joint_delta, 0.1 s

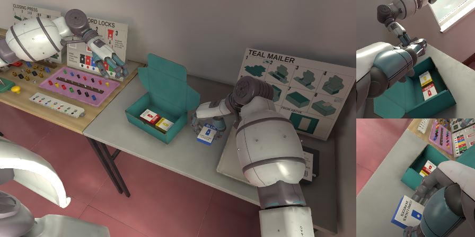R joints 42 51 -25 104 88 -83 -57, 588 -288 923, 0 -2 -100, 7 100 -2, 50, tips 21 22 153, 30 92 155, 6 93 154. L joints 69 47 -53 91 114 -76 -70, 656 162 998, -5 -26 -96, 18 95 -27, 0, tips 84 -118 98, 33 -101 130, 6 -105 137. Torso joints 523. Base. Camera 109 -414 1548, 59 30 -74, 42 -90 -3

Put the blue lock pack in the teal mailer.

R502465482545430542625485t501514498i500492499m500496499 L500501500501500501500500t500501500i500501499m500499500 B500500500
